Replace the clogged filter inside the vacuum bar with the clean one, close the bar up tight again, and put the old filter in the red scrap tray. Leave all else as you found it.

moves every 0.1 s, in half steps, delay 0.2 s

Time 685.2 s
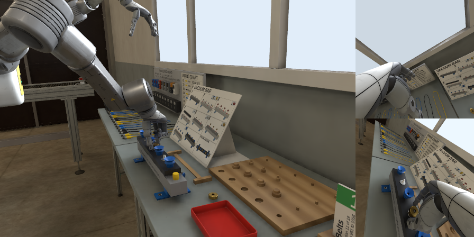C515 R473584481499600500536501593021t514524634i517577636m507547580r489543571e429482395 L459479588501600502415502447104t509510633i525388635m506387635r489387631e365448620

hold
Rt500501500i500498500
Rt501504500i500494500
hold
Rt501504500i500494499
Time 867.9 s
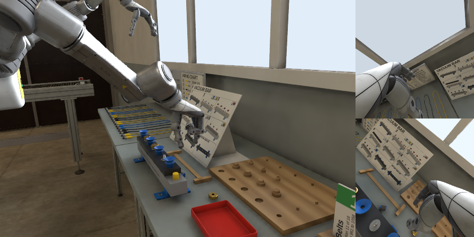C515 R506572446500600500582500557024t514523634i516579635m507547580r489543571e422475390 L459479588501600502415502447104t509510633i525388635m506387635r489387631e365449619

R544544450497492499500
R532552461497492499500
R521556474
R509558484
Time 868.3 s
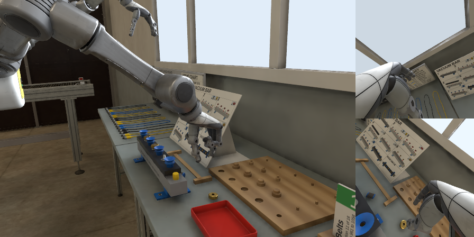C515 R516581434500600500578500562024t514523634i516579635m507547580r489543571e429480395 L460479588501600502415502447104t509510633i525388635m506387635r489387631e365449619

R503556493
R499548498
R498538501
R497528502500500500500
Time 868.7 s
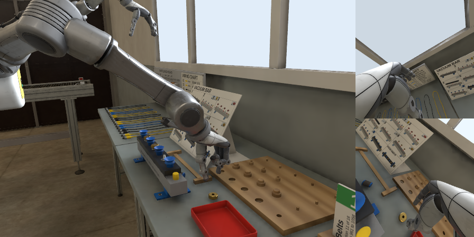C515 R519593431500600499577501564024t514523634i516579635m507547580r489543571e433488398 L459479588501600502415502447104t509510633i525388635m506387635r489387631e365449619

R498518501
R496510501
R496502501
hold
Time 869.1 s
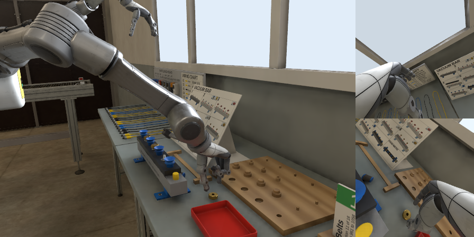C515 R519599431499600499577501564024t514523634i516579635m507547580r489543571e434492399 L459479588501600502415502447104t509510633i525388635m506387635r489387631e365449619

hold
hold
hold
R498502501
R497506502
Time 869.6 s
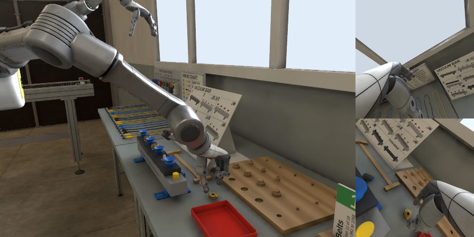C515 R519599431500600499577501564024t514523634i516579635m507547580r489543571e434492399 L459479588501600502415502447104t509510633i525388635m506387635r489387631e365449619

R496508501
R496508501
R497508502
R497508502
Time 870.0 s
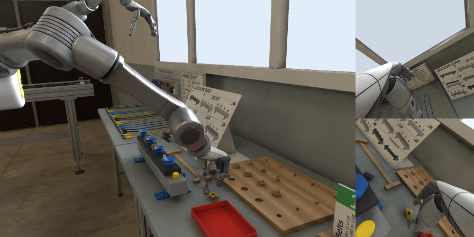C515 R519601431500600499577501563024t514523634i516579635m507547580r489543571e434493399 L459479588501600502415502447104t509510633i525388635m506387635r489387631e365449619

R497510502
R496510501
R496510501
R497508499
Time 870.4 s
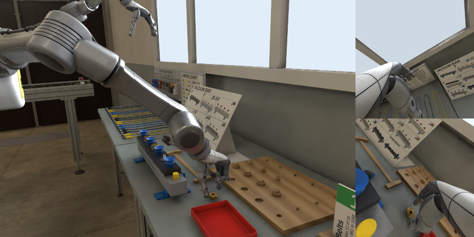C515 R519604431500600499577501564024t514523634i516579635m507547580r489543571e435495400 L459479588501600502415502447104t509510633i525388635m506387635r489387631e365449619

R498508501
R498508501
R497508502
R497506502
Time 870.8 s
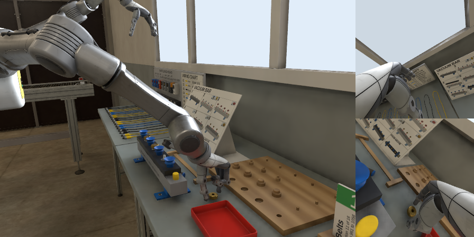C515 R519606431500600499577501563024t514523634i516579635m507547580r489543571e435497400 L459479588501600502415502447104t509510633i525388635m506387635r489387631e365449619

R498502501
hold
hold
Rt500501500i500501500
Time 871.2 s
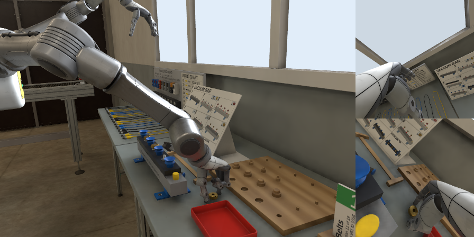C515 R519607431500600499577501563024t514523634i516579635m507547580r489543571e436498400 L459479588501600502415502447104t509510633i525388635m506387635r489387631e365449619

Rt501504500i500497500
Rt501505500i500496500
Rt501505500
Rt501504500i500496500
Rt501504500i500496500
Rt501504500i500496500
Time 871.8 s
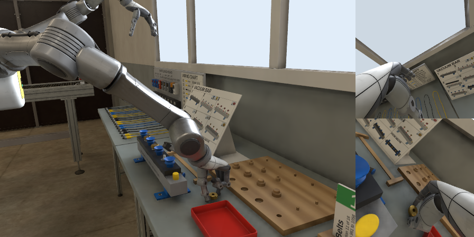C515 R519607431500600499577501563017t515528634i517575635m507547580r489543571e436498400 L459479588501600502415502447104t509510633i525388635m506387635r489387631e365449619

Rt501504500i500496500
Rt501504500i500496500
Rt500500499i500499500
Rt500504499i500495499
R496498501t501508498i501491498m500500497r500500497
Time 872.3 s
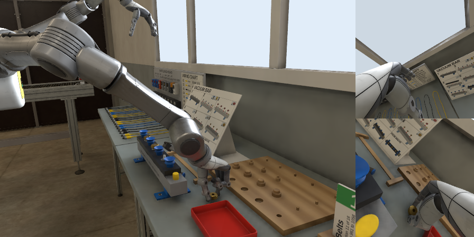C515 R519607431500600499577501563012t515531635i517572636m507547580r489543571e435498400 L459479588501600502415502447104t509510633i525388635m506387635r489387631e365449619

Rt501511497i501489497
Rt500510497m500500496r500500497
Rt500511497i501489497m500500497r500500497
Rt500511497m500500497r500500497
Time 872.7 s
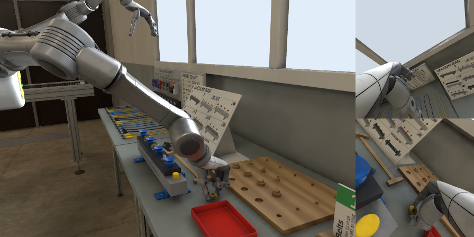C515 R519607431500600499577501563011t516532634i517571635m507547577r489543568e435498400 L459479588501600502415502447104t509510633i525388635m506387635r489387631e365449619

Rt501511497m500500497r500500497
Rt501511497m500500497r500501497
Rt501511497m500500497r500501497
Rt501511497m500500497r500501497
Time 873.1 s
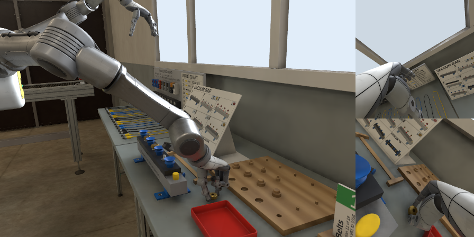C515 R519607431500600499577501564010t516532634i516571635m507547573r489543565e435498400 L459479588501600502415502447104t509510633i525388635m506387635r489387631e365449619

Rt500511497m500500497r500501498
Rt500511497m500501497r500501498
Rt500511497r500501499
R498492501t500511497i502489497m500501499r500502499
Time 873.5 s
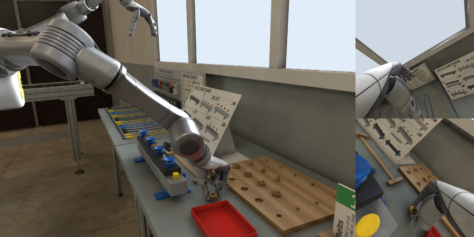C515 R519607431500600499577501564011t516532634i516571635m507547569r489545561e435498400 L459479588501600502415502447104t509510633i525388635m506387635r489387631e365449619

R497486502t500511497e506492505
R497474502t500511497
R496464501t500511497
R496452501500498500500t500511497
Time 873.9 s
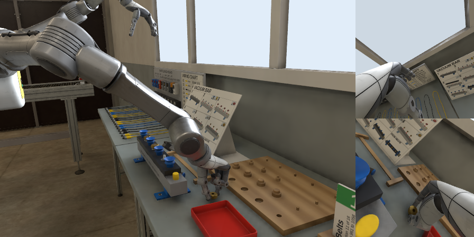C515 R519606431500600499577501563011t516532634i517571635m507548568r489547560e436496400 L459479588501600502415502447104t509510633i525388635m506387635r489387631e365449619

R499442503500496500500t500511497
R499432506500492500500t500511497
R497426502500488500500t500511497
R495418503500484500500t500511497
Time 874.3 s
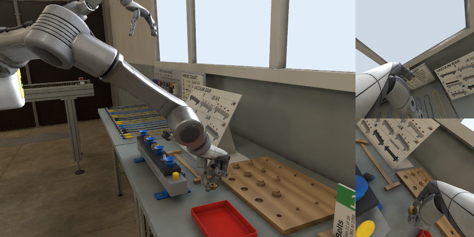C515 R519596431500600499576501565011t516532634i517571635m507548568r489547560e433489398 L459479588501600502415502447104t509510633i525388635m506387635r489387631e365449619

R495414503500480500500t500511497
R480418514500478500500t500511497
R457434530501478502500t500511497
R437454543501476502500t500511497
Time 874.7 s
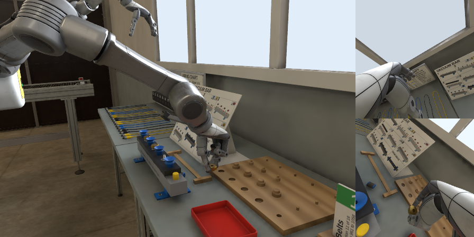C515 R518580432501600499568501574011t516532634i517571635m507548568r489547560e429482395 L459479588501600502415502447104t509510633i525388635m506387635r489387631e365449619

R426472551501476502500t499511497
R421486552501476502500t499511497
R420494550501476502500t499511497
R423496546501478502500t499511497
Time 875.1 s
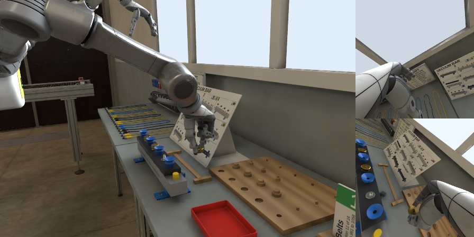C515 R506572440501600499555501584011t516532634i517571635m507548568r489547560e423476391 L459479588501600502415502447104t509510633i525388635m506387635r489387631e365449619

R427498546501480502500t499511497
R435502540501482502500t499511497
R443508537501486502500t499511497
R453518527500490500500t499511497
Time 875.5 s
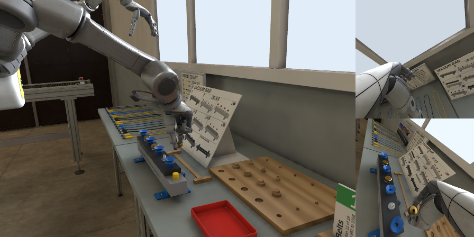C515 R491572450501600499542501591011t516532634i517571635m507548568r489547560e419472389 L459479588501600502415502447104t509510633i525388635m506387635r489387631e365449619

R466528518500494500500t499511497
R481528511501496502500t499511497
R492520506t499511497
R497510502t499511497
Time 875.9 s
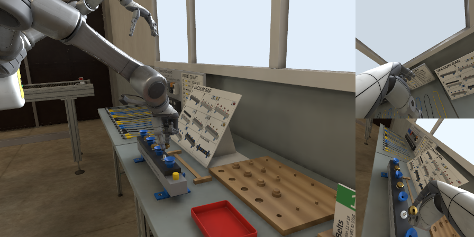C515 R483576454500600499536501593011t516532634i517571635m507548568r489547560e419473389 L459479588501600502415502447104t509510633i525388635m506387635r489387631e365449619

Rt499511497
R496498501t499511497
Rt499511497
Rt499511497
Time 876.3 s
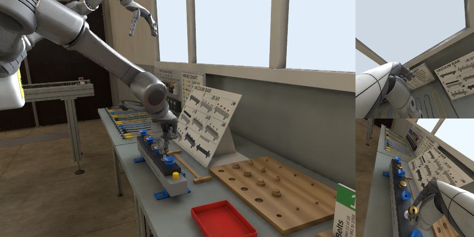C515 R483579455500600500535501594011t516532634i517571635m507548568r489547560e420474389 L459479588501600502415502447104t509510633i525388635m506387635r489387631e365449619

Rt499511498
Rt499511498
Rt499511497
Rt499511497
